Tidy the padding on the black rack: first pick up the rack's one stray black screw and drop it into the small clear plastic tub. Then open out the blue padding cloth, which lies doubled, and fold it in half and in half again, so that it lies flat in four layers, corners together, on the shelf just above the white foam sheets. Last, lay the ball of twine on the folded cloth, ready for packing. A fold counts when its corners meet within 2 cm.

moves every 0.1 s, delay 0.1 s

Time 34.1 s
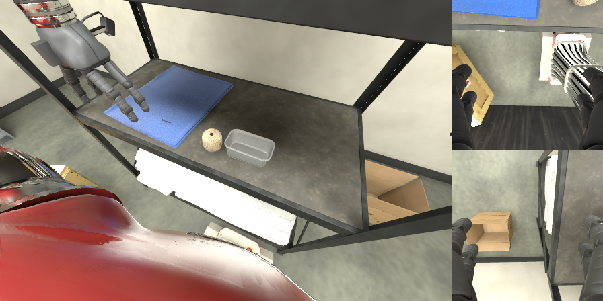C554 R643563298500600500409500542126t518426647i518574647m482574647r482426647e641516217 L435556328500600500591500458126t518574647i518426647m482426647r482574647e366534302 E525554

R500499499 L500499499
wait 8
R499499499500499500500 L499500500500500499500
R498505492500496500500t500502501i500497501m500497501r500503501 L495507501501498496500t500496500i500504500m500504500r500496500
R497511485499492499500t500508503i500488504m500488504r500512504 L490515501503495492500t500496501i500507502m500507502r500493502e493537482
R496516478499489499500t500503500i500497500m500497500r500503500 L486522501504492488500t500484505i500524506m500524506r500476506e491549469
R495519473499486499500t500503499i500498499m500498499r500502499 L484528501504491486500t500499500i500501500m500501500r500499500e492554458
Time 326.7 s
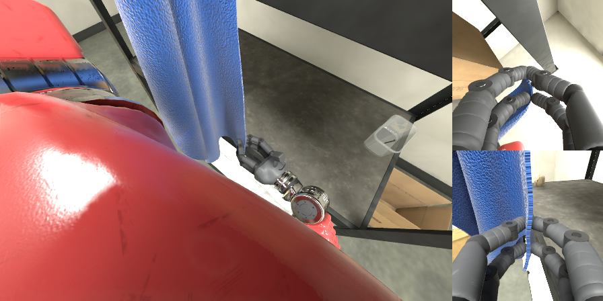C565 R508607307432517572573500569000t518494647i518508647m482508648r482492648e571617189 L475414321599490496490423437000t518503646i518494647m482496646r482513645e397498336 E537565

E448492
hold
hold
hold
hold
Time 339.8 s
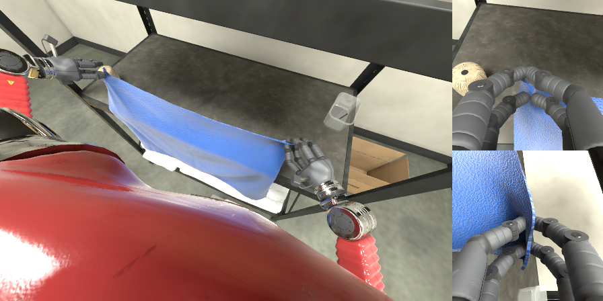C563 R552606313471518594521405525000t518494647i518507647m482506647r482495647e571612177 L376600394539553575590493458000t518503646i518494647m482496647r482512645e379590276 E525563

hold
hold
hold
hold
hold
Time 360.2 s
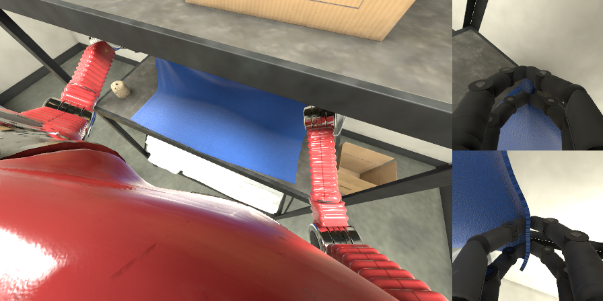C563 R587605364541538583517408534000t517495646i518508648m482507648r482495647e569616239 L410602446528542586586448497000t518503646i518494647m482497647r482509644e389583311 E525563

R489505462496496506500 L486505458501506505500e472499462
R488508462496497506500 L486508458500506506500e477500462
R487513461495497506500 L485512458500506506500
R487516461495497505500 L485516460501506506500
R487518462495498505500 L485519461501505507500
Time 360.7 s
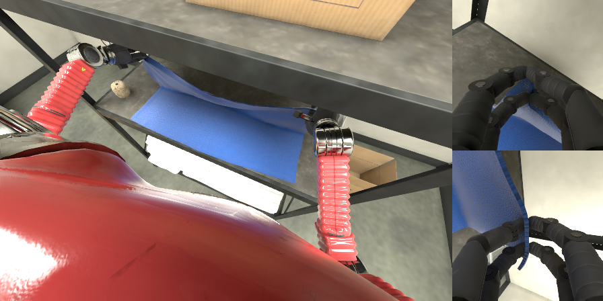C563 R580610344531549582525413542000t517495646i518508647m482507648r482495647e569620221 L402607424533544583590458487000t518503646i518494647m482499646r482508644e378584290 E525563

R488519465495498505500 L486519464501505507500m500538467r500466476
R489520467494498505500 L487521466500505506500
R489522469494498504500 L488523469500505506500m500539467
R491523472494498504500 L490524471500504506500t500473481i500540469m500536471r500469480
R492524476494499503500 L492524475500504506500t500480486i500533477m500528479r500477486
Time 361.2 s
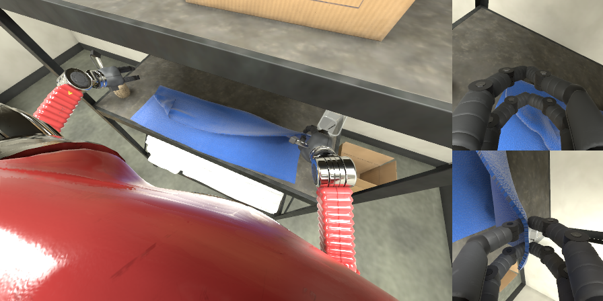C563 R574622326523559578530420552000t517495646i518508647m482507648r482495647e567620204 L396619405535547581593469478000t518503646i518494647m482498646r482507643e375587274 E525563

R493524478494499503500 L493524478500503505500t500486491i500524485m500519487r500486493
R494524481494499503500 L493524481499503505500t500493495i500514492m500510493r500496498
R495523483495499503500 L493524482499503505500t500499499i500503498m500500499r500505502
R495523484495499503500 L494523484499503505500t500500498i500503498m500500499
R495522486495499503500e503497488 L495522486499502504500i500503498r500504501
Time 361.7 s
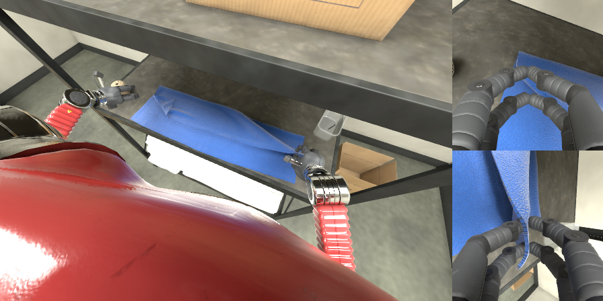C563 R570636315518567572533427560000t517495646i518508647m482507648r482495647e566618193 L392632394535551579594478473000t519506646i518494647m482497646r482510644e377590267 E525563

R496520488495499502500e503497490 L496521489499502504500r500501500
R496518490496500502500e501498492 L496519490499502504500t500498499m500501500
R497511493497500501500e500499495 L498511494m500502500r500499500
L499503497t500504501i500498501m500497502r500503502
Lt500502501r500501502
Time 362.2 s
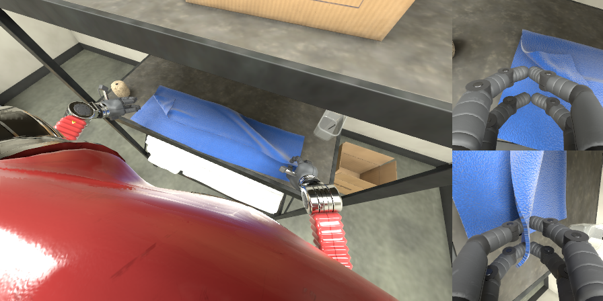C563 R568645309516572567535432565000t517495646i518508647m482506648r482495647e567617190 L390641389534554577594483470000t519507645i518494646m482497645r482512645e379592264 E525563

Lm500498501r500500501
Lr500497500
Lt500499500i500501500r500496500
Lt500498500
Lt500498500i500499500r500496500
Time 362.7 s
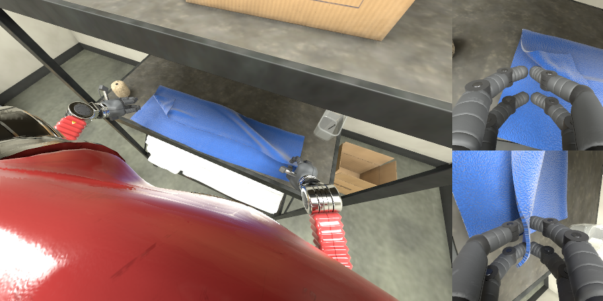C563 R568645309516573567535433565000t517495646i518508647m482506648r482495647e567617190 L390641389534554577594483470000t519509646i518493647m482495647r482511646e379591264 E525563

L501499500499499500500t500504500i500494500m500493500r500501500
L504498502495497498500t500508500i500491500m500490500r500505500
L507497503491494496500t500511500i500489500m500487500r500509500e493491507
L510496504489492494500t500511500i500489500m500487500r500511500
L512496504487490493500t500511500i500489500m500488500r500512500
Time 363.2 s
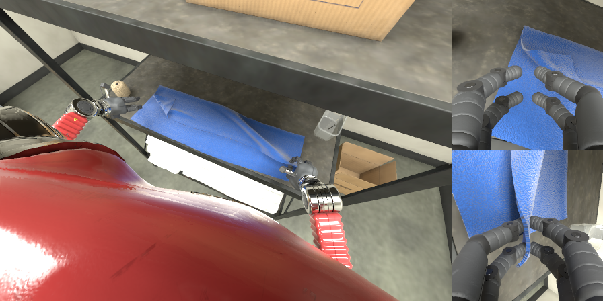C563 R568645309516573567535432565000t517495646i518508647m482506648r482495647e567617190 L392641390531561573595475480020t519518646i518482647m482483647r482517646e376588267 E525563

L513496505486489493500m500491500
L513496505486489493500
L512496505486490492500
L512496504485490492500
L512496504485490492500
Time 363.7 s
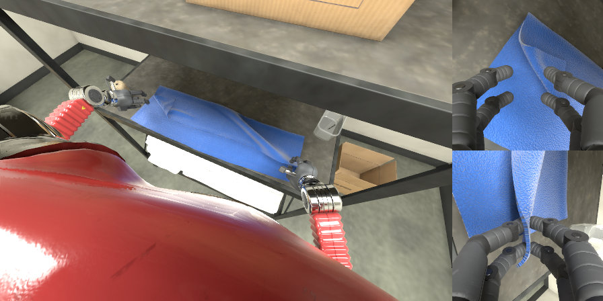C563 R568645309516573567535433565000t517495646i518508647m482506648r482495647e567617190 L399640393527575561592461507035t519526646i518475647m482474647r482526646e375585276 E525563

L512496505486490493500
L512496505486490493500
L512496505486489493500
L512497504486490493500
L512497505486490492500
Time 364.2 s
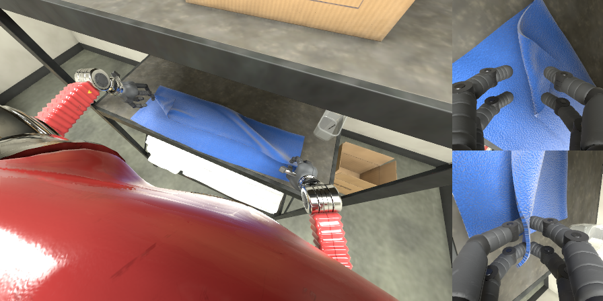C563 R568645309516573567535432565000t517495646i518508647m482506648r482495647e567617190 L406639395528585545582455535035t519526646i518475647m482474647r482526646e376583287 E525563

L512498505486489493500
L513500506486488495500
L514502507487487496500e513504523
L514504507488487497500
L515506506487487497500
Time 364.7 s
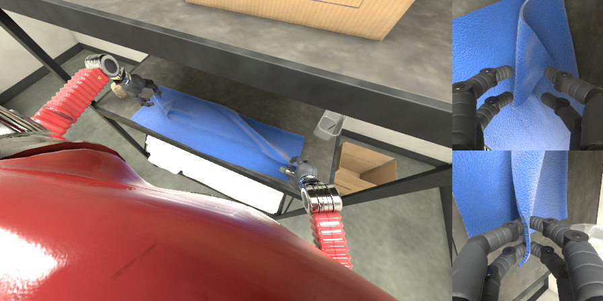C563 R568645309516573567535433565000t517495646i518508647m482506648r482495647e567617190 L413640398528591529566460563035t519526646i518475647m482474647r482526646e382583300 E525563

L515506507487487497500
L515506508488486497500
L514506508488486498500
L514506507488486498500
L515506507487486498500
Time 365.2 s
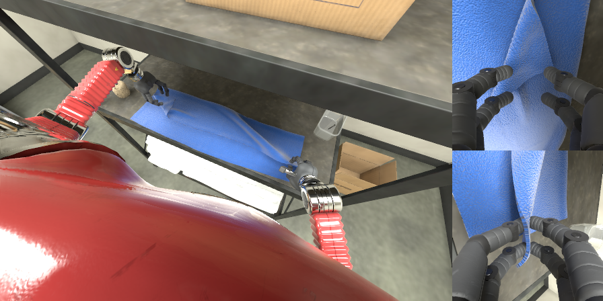C563 R568645309516573567535433565000t517495646i518508647m482506648r482495647e567617190 L421644401527595514546475585035t519526646i518475647m482474647r482526646e392585312 E525563

L514506507488487498500
L514507508488487498500
L514507507488486497500
L513505507489487498500
L510504505491490499500
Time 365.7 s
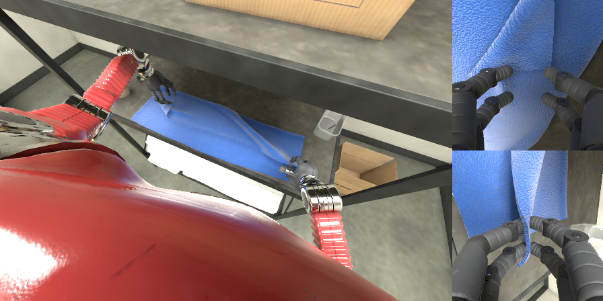C563 R568645309516573567535433565000t517495646i518507647m482506648r482495647e567617190 L428648405529596499522494597035t519526646i518475647m482474647r482526646e405585324 E525563

L507502503494493499500
L503500501497497499500
L501499500
hold
hold
L499502500
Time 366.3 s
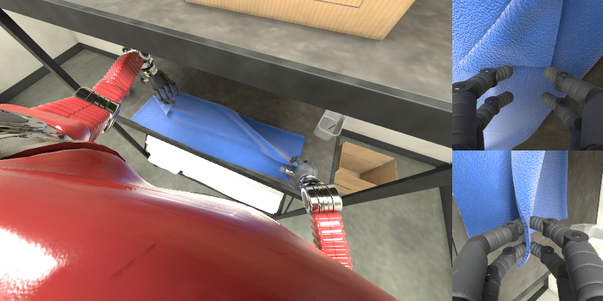C563 R568645309516573567535433565000t517495646i518507647m482506648r482495647e567617190 L430649406531595495516500599035t519526646i518475647m482474647r482526646e409584327 E525563

L499506500
L500507499
L500507499
L499507499
L499506500
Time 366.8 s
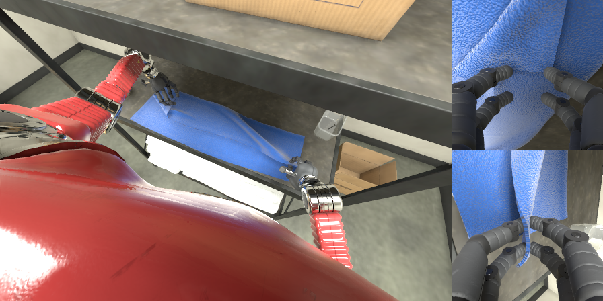C563 R568645309516573567535433565000t517495646i518507647m482506648r482495647e567617190 L430653405531595495516500599035t519526646i518475647m482474647r482526646e410584327 E525563

L500503500
hold
hold
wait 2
L500500500
L500501500t500499500i500502499m500502500r500499500
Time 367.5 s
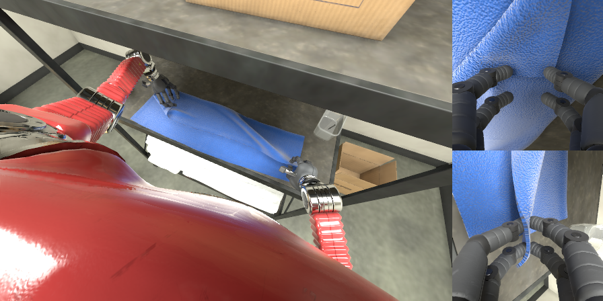C563 R568645309516573567535433565000t517495646i518507647m482506648r482495647e567617190 L430655406531595495516500599035t519526646i518474647m482474647r482526646e411584327 E525563

Lt500497500i500506499m500505499r500495499
Lt500489497i500518495m500517495r500483495
Lt500481493i500528489m500527489r500473489
Lt500477491i500531485m500531486r500469486
Lt500485495i500520491m500519492r500481492
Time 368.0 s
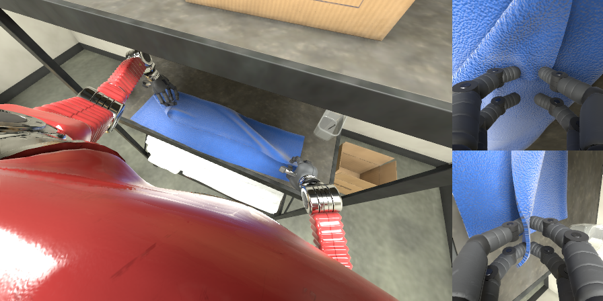C563 R568645309516573567535433565000t517495646i518507647m482506648r482495647e567617190 L430655406531595495516500599003t519513642i518493641m482493640r482507640e411584328 E525563

Lt500492498i500510497m500508498r500492498
Lt500494499i500508498m500506499r500494499
Lt500492498i500511497m500508498r500492498
Li500511496m500509497r500491497
L499498499t500489496i500515494m500513495r500487495
L500497499t500484492i500521489m500519490r500481490
L500496500t500480490i500525486m500523487r500477487
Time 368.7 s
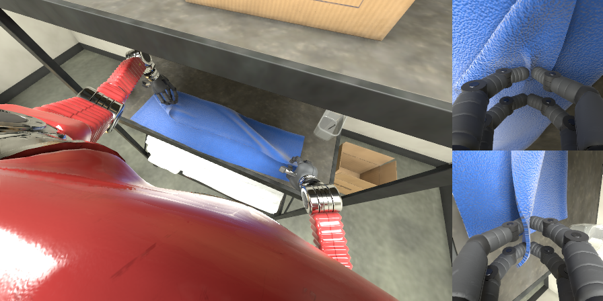C563 R568645309516573567535433565000t517495646i518507647m482506648r482495647e567617190 L430655406531595495516500599001t519512645i518494643m482495643r482505642e410584327 E525563

L500496500t500475486i500531479m500529480r500471481
L500496500t500474485i500532478m500531479r500470480
L500496499t500473484i500534476m500532478r500468478
L499496499m500532477
Lm500532477
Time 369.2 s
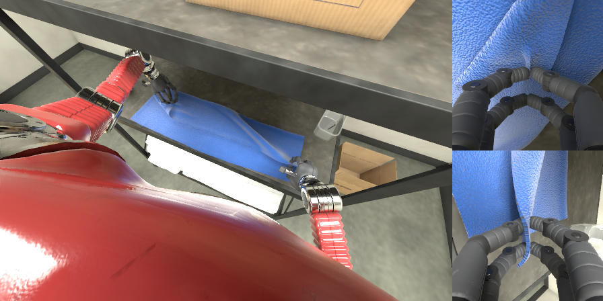C563 R568645309516573567535433565000t517495646i518507647m482506648r482495647e567617190 L430653405531595495516500599000t518510645i518494643m482495642r482505642e410584327 E525563

Lt500473484
hold
Li500535475m500533477r500468477
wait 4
L497490499501501501500e498501498
L493481499501503502500
L492479499501503502500
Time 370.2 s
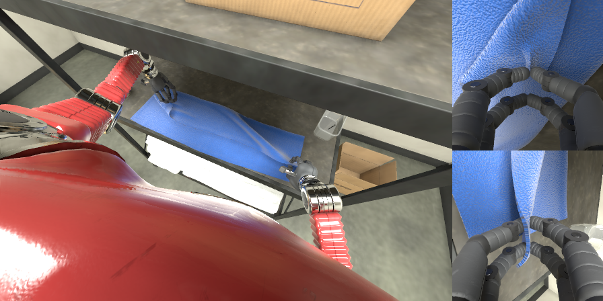C563 R568645309516573567535433565000t517495646i518507647m482506648r482495647e567617190 L428650405529596496518499598000t519510645i518494643m482495643r482505642e408584326 E525563

L493482499501503502500
L496489499
hold
hold
hold
hold
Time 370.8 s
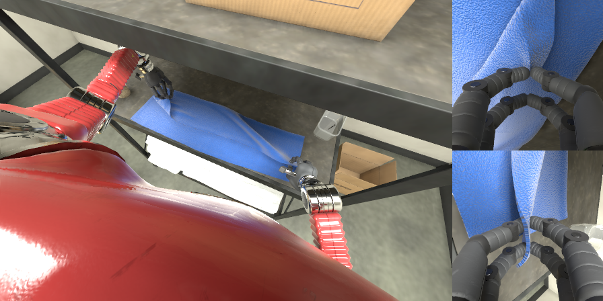C563 R568645309516573567535433565000t517495646i518507647m482506648r482495647e567617190 L427645405527596496520499598000t519510645i518494643m482495643r482505642e406583326 E525563

hold
hold
L500499499
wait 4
R501493503501500500500 L496493501500496499500
R503487507503500499500 L493488503500491498500
R504484510503500499500 L490485504500488497500
R504483510503501499500 L490485503499487496500
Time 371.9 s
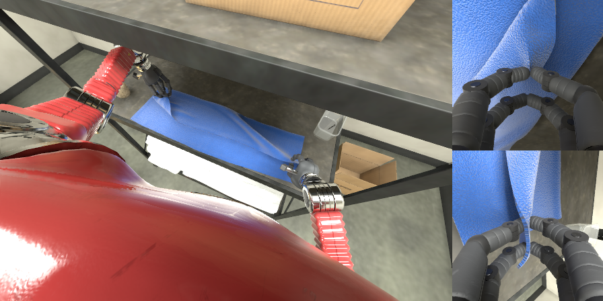C563 R569641312516570569534430563000t517495646i518507647m482506648r482495647e567618192 L424641406530595499509498600000t518510645i518495643m482495643r482505642e404582325 E525563

R504483510504501498500 L490484503499487496500
R504483510504500498500 L490484503500487496500
R504483509503500498500 L489484502500487496500
R503485508503501499500 L489486500501487496500
R502487507503501499500 L489488496502487496500e488507484
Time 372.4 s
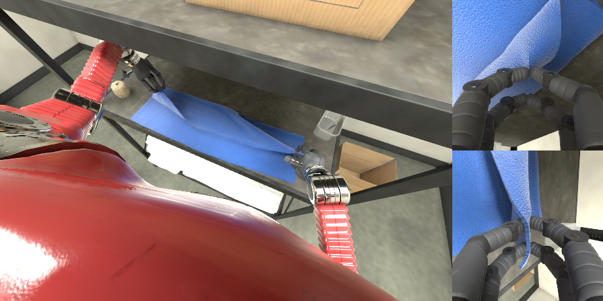C563 R571633318519565573533426558000t517495646i518507647m482506648r482495647e567619197 L419634408536593507485499599000t518510645i518495643m482495643r482505642e399581322 E525563

R502489505502500499500 L489489493503487496500e486510479
R501491502 L488490490504487496500e485511476
R501492501501500499500 L488491488504488496500e484510473
R501492502 L488492487504488495500
R501493502501500499500 L488491487505488495500
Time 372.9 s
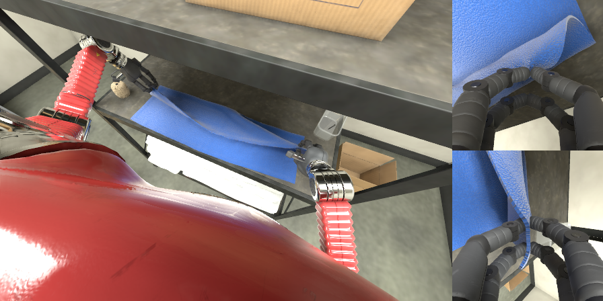C563 R572628320520563575532424556000t517495646i518507647m482506648r482495647e568619199 L413629403540589522462494592000t518510645i518495643m482495643r482505642e390586309 E525563

R501493501 L489491488505488496500
R501494501501500500500 L489492487504488496500
R500495500 L488495486503487497500
R499497498 L487498484503487497500
R497500494 L487501482501487498500
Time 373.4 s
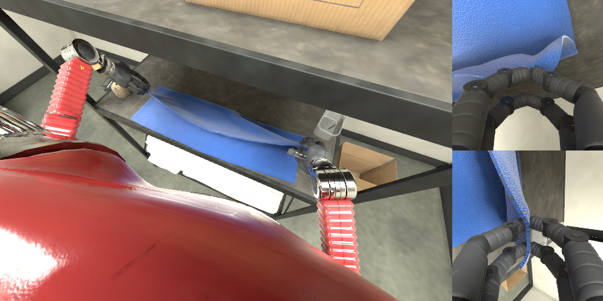C563 R573626320521562575532423555000t517495646i518507647m482506648r482495647e568619200 L406626397539584538441491580000t518511645i518495643m482495643r482505642e386592294 E525563

R496503491499500500500 L486504480500487498500
R496506490498500501500 L486507479499487499500e504513474
R496507490 L486510478498486499500
R495508489498500501500 L486512478497486499500
R495508488498500501500 L486514478497488500500t501472483
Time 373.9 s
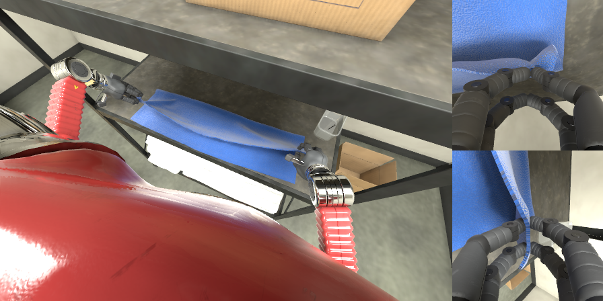C563 R570630315520565574533425557000t517495646i518507647m482506648r482495647e566619195 L398631386530584545422494563000t518511645i518495643m482495643r482505642e388598279 E525563

R495509489498500501500 L486518478497489500500
R496510490498499501500 L487521478496490500500
R496510491498499501500 L488523480496492500500
R497509492 L489523482496493501500
R497508493499500501500 L490521484497494501500
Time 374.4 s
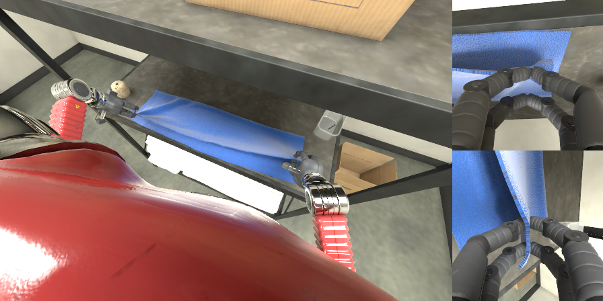C563 R568635310518567572533427560000t517495646i518507647m482506648r482495647e565617189 L391642375522587544413498549000t518511645i518495643m482495643r482505642e390602269 E525563

R497507494 L492517487497496500500
R499503496499500501500 L495510492498497500500
R500500499
hold
hold
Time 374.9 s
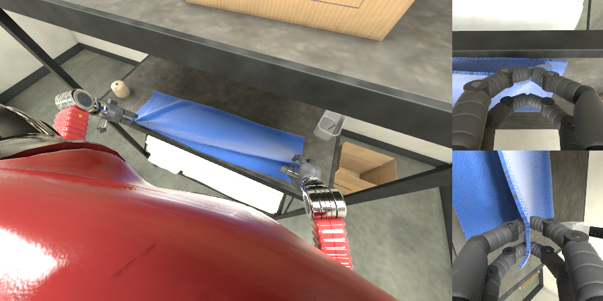C563 R567637308517568571534428561000t517495646i518507647m482506648r482495647e565617187 L389647371520588543410499545000t518511645i518495643m482495643r482505642e391603266 E525563

hold
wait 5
L498503498
L497506496
L496507494
L497506495i500533476r500468478
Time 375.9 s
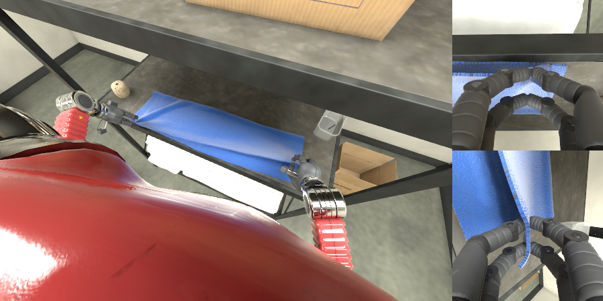C563 R567637308517568571534428561000t517495646i518507647m482506648r482495647e565617187 L388650370520588543411499545000t518511645i518496643m482495643r482505642e391603264 E525563

L498504497t501479489i500525485m500524485r500476486
Lt501493497i500506497m500506497r500494498
Lt501506501i500488503m500488503r500512503
Lt501511501i500482503m500484503r500516503
Lt500513501i500481503m500486503r500515503
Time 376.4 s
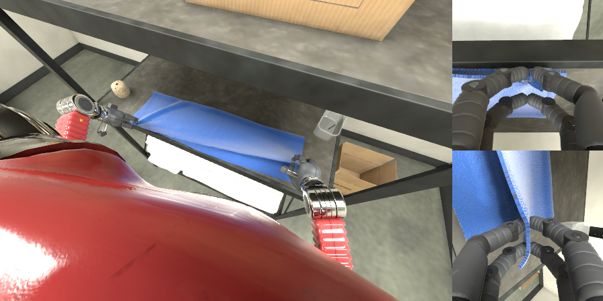C563 R567637308517568571534428561000t517495646i518507647m482506648r482495647e565617188 L387651369520588543411499545011t519515646i518488645m482488645r482512645e391603264 E525563

Lt500507501i500490502m500491502
Lt500501500i500497501
Lt500501500i500499500m500496500r500504500
Lt500502500i500498500m500496500r500504500
hold
hold
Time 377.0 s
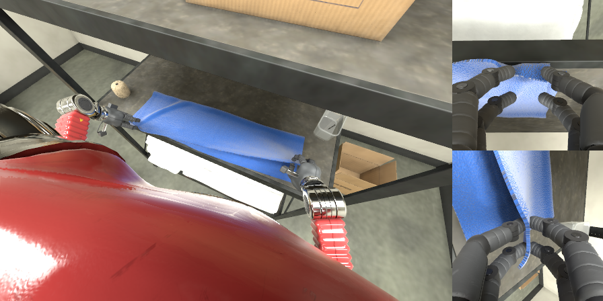C563 R567637308517568571534428561000t517495646i518507647m482506648r482495647e565617188 L387651369520588543411499545031t519524646i518476647m482477646r482523646e391603264 E525563

hold
hold
L497494495503503500500t500502500i500499500m500498500r500501500
L494489489506505500500i500498500r500502500
L493487486508505501500t500503500i500497500m500497500r500503500
L494488487508506501500t500501500i500498500r500502500
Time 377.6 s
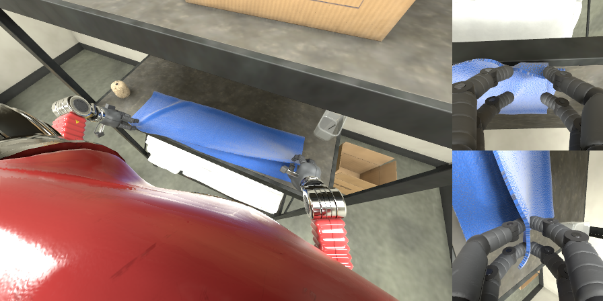C563 R567637308517568571534428561000t517495646i518507647m482506648r482495647e565617187 L386648367522586547413496549035t519526647i518474647m482474647r482526647e391603258 E525563

L494492489508508502500t500502500i500498500r500502500
L493497492509508504500t500501500m500499500r500501500
L493501493511509505500
L494503494511509505500
L494504494510509505500e507503489
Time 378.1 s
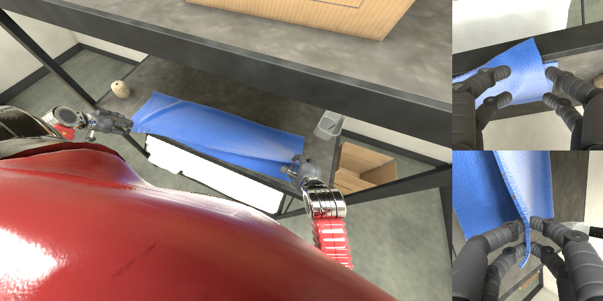C563 R567637308517568571534428561000t517495646i518507647m482506648r482495647e565617188 L382646362524578558422481559040t519528647i518472647m482472647r482528647e392602249 E525563

L493503495510509505500
L494503495511510505500
L494503495511510506500
L493503495511509506500
L493503495511509506500
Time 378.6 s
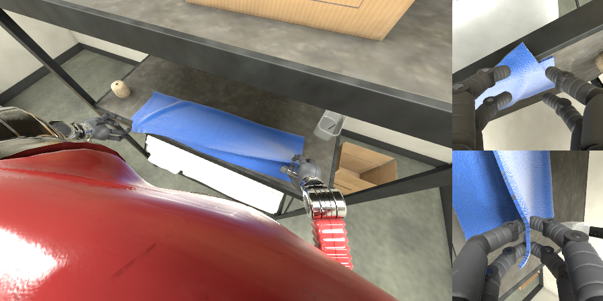C563 R567637308517568571534428561000t517495646i518507647m482506648r482495647e565617188 L379648360528569567436461566040t519528647i518472647m482472647r482528647e395603244 E525563

L494504495510510505500
L494504495510510506500
L495503496511509506500
L496504497511508507500
L498504498510508508500
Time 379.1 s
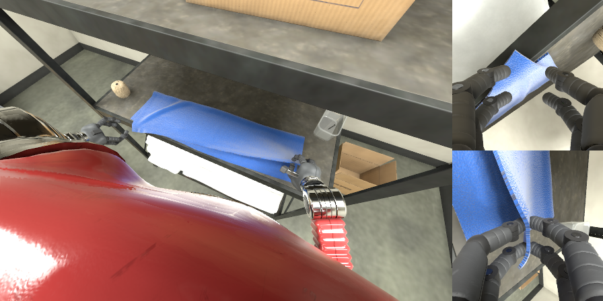C563 R567637308517568571534428561000t517495646i518507647m482506648r482495647e565617188 L376650357534558574452442566040t519528647i518472647m482472647r482528647e397604243 E525563

L498505500510507509500
L499504501510507510500
L499505500510507510500
L500504500509506509500
L500505500509506509500
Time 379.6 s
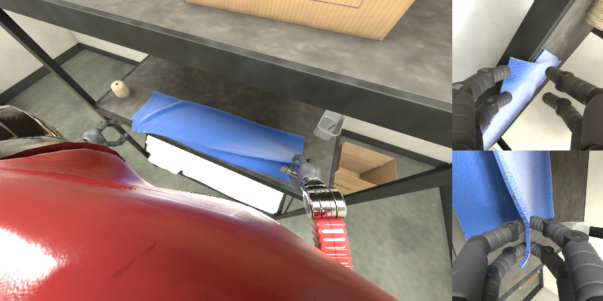C563 R567637308517568571534428561000t517495646i518507647m482506648r482495647e565617188 L375653358535549580472424559040t519528647i518472647m482472647r482528647e401607245 E525563

L499505500510507510500
L499505500510507510500
L499505501510506510500
L499505501510506510500
L500505501509507510500
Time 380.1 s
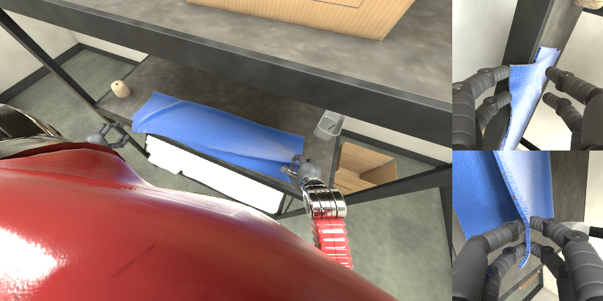C563 R567637308517568571534428561000t517495646i518507647m482506648r482495647e565617188 L375656358536541584494411546040t519528647i518472647m482472647r482528647e404610248 E525563

L499505500509507509500
L499503500508505508500
L500502500506504506500
L500501500503502503500
hold
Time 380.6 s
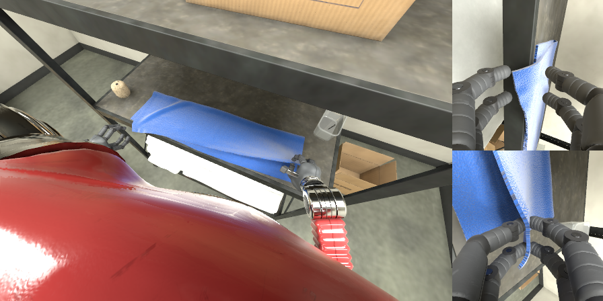C563 R567637308517568571534428561000t517495646i518507647m482506648r482495647e565617188 L375658358540534585511406533040t519528647i518472647m482472647r482528647e405611252 E525563

L500499500500500500500
hold
L501499500501500500500t500502500i500498500m500498500r500502500
L503501500503500499500t500505500i500495500m500495500r500505500
L506503499506500498500t500508500i500492500m500491500r500508500
L506504499508500497500t500509500i500490500m500490500r500510500
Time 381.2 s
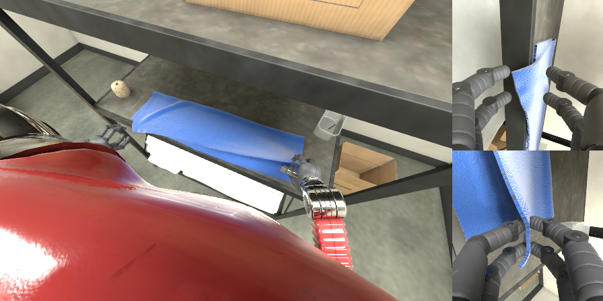C563 R567637308517568571534428561000t517495646i518507647m482506648r482495647e565617188 L376659358540531586510405529045t519531647i518469647m482470647r482530647e407612253 E525563

L507504499508500497500
L507505500508500497500
L507505500508501497500
L507504499508501497500
L507504500508500497500
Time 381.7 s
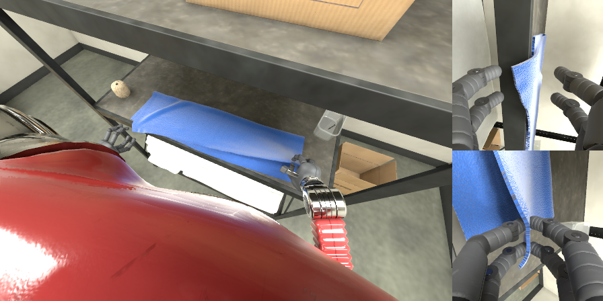C563 R567637308517568571534428561000t517495646i518507647m482506648r482495647e565617188 L379661358542515590505401515061t519538647i518461647m482461647r482539647e410614259 E525563

L507504500508500497500
L507504501508500498500
L508503504506500498500
L509501508505500498500
L508499511
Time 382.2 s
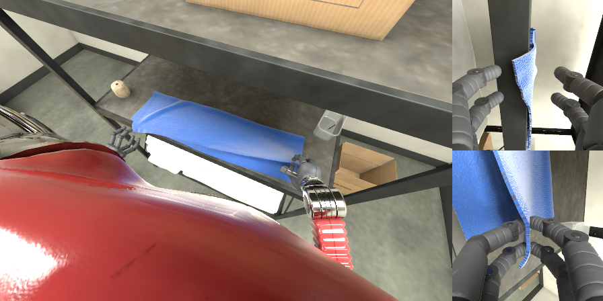C563 R567637308517568571534428561000t517495646i518508647m482506648r482495647e565617188 L384663359542501591500400501062t519539647i518461647m482461647r482539647e412615266 E525563

L507499511
L507499510
L506499509
L503499506
L501499502
